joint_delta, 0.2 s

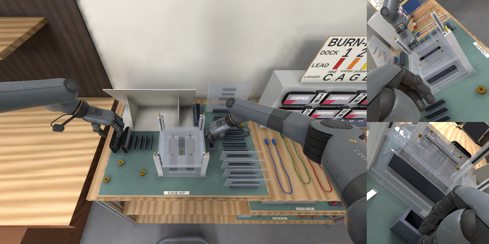R joints 55 37 -77 54 123 -51 -88, 581 -159 53, 1 1 -100, -3 100 1, 1, tips 16 37 124, 24 55 125, 6 54 124, -13 53 122. L joints 75 80 -98 97 138 -43 -78, 514 285 213, -1 0 -100, -16 99 0, 33, tips 16 -22 124, 26 -72 125, 6 -71 125, -15 -72 121. Torso joints 887. Base. Head -1 52. Camera 124 -1 775, 62 -1 -78, -1 -100 0

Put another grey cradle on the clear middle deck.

R516537484560499510537499t503522492i499490496m500497499r500494497 L500502500503500501500501t500500500i500500500m500499500r500500500 B500500500
